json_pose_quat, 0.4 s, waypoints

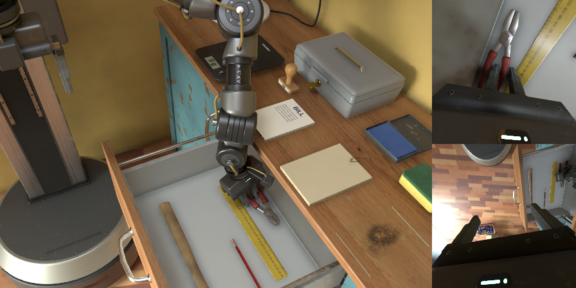R 449 78 500, 0 0 -100, 0 100 0, 110. L 481 494 17, 10 24 -97, 23 -95 -21, 21. Camera 1022 131 904, -62 30 -72, 43 90 0
{"right": {"position": [0.449, 0.078, 0.500], "rotation": [0.000, 0.000, 1.000, 0.000], "gripper": 0.110}, "left": {"position": [0.481, 0.494, 0.017], "rotation": [0.112, -0.985, -0.111, -0.065], "gripper": 0.021}}

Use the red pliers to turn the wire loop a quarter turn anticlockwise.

{"right": {"position": [0.450, 0.078, 0.499]}, "left": {"position": [0.482, 0.494, 0.014], "rotation": [0.113, -0.985, -0.111, -0.065], "gripper": 0.000}}
